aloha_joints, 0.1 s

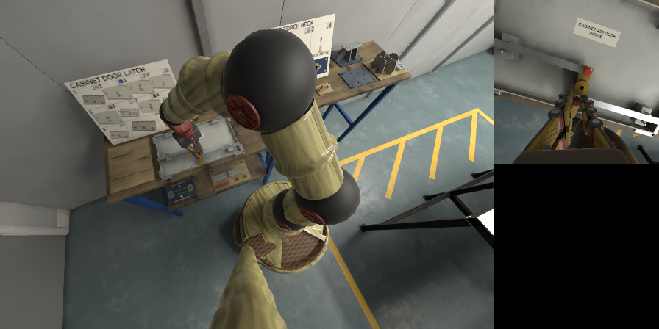R joints -27 -2 34 103 -1 44 13, 450 215 65, 1 -1 -100, 26 -97 1, 12. Torso joints 148. Base. Camera 28 168 755, 35 -18 -92, -44 -90 0
[-0.477, -0.027, 0.587, 1.805, -0.014, 0.772, 0.228, 0.09, 0.148, 0.000, 0.000, 0.000]

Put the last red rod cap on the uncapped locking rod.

[-0.476, -0.022, 0.592, 1.805, -0.014, 0.761, 0.227, 0.05, 0.148, 0.000, 0.000, 0.000]
